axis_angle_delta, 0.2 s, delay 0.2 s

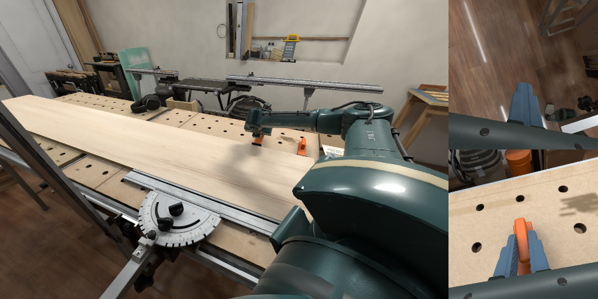R 460 -672 49, 29 -71 -64, -92 -39 0, 15. L 436 206 165, 31 1 -95, -16 -98 -7, 0. Base. Head -45 35. Camera 92 -62 433, 58 -58 -57, -71 -71 0

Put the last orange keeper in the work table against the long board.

right position: 0.0 0.0 -1.3; gripper: 0.0
left position: 0.0 0.0 0.0
base: 0.0 0.0 0.0
